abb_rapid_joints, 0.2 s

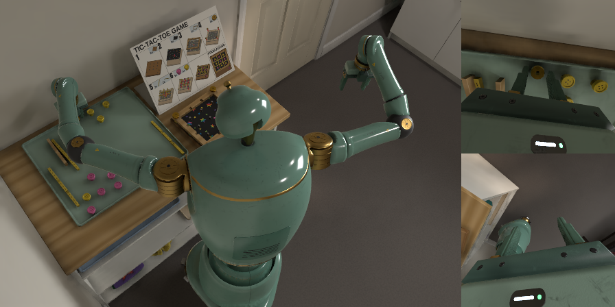R joints 82 88 -39 103 -154 159 -44, 405 -509 204, 0 0 -100, -17 -99 0, 75. L joints 96 62 -81 59 112 -96 48, 596 569 28, 13 7 -99, 38 -93 -2, 37. Torso joints 193. Base. Camera -499 257 1386, 50 -17 -85, -23 -97 5
T_ROB_R: MoveAbsJ [81.9,88.2,-38.9,103.3,-153.5,158.8,-43.5], vmax, fine, tool0;
T_ROB_R: g_MoveTo 75.3;
T_ROB_L: MoveAbsJ [96.1,62.3,-81.3,58.5,111.9,-96.5,47.5], vmax, fine, tool0;
T_ROB_L: g_MoveTo 36.5;
Set_torso [192.7];
Set_base [0.0,0.0,0.0];

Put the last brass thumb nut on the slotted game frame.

T_ROB_L: MoveAbsJ [95.4,62.3,-81.3,58.5,111.5,-95.5,47.1], vmax, fine, tool0;
Set_base [0.0,0.1,0.0];
